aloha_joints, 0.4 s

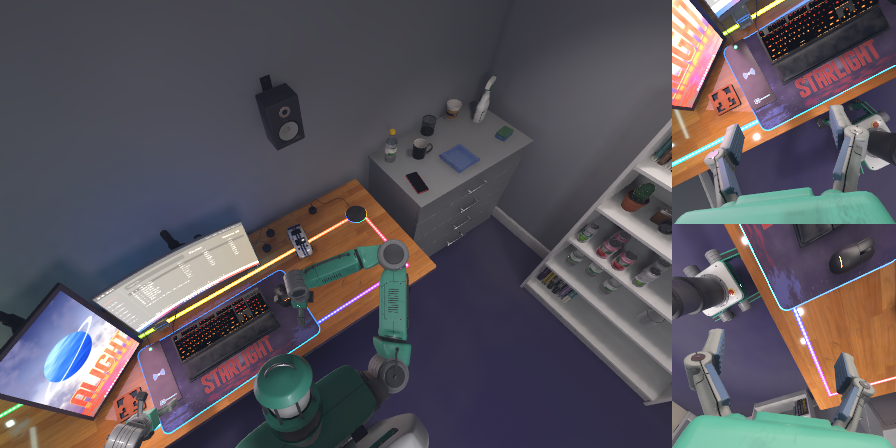R joints 122 42 70 120 -68 -81 22, 404 -198 300, 0 0 -100, 78 -63 0, 116. L joints 148 89 51 138 -91 -76 33, 392 386 318, 48 -15 -87, -31 -95 0, 97. Torso joints 315. Base. Camera -113 -74 1581, 49 -29 -82, -57 -82 -6
[2.579, 1.547, 0.889, 2.411, -1.595, -1.328, 0.575, 0.84, 2.129, 0.725, 1.224, 2.094, -1.191, -1.410, 0.376, 1.00, 0.315, 0.000, 0.000, 0.000]

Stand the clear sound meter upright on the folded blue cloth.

[2.541, 1.506, 0.855, 2.379, -1.650, -1.253, 0.598, 0.84, 2.128, 0.718, 1.225, 2.090, -1.190, -1.410, 0.377, 1.00, 0.315, 0.000, 0.000, 0.000]
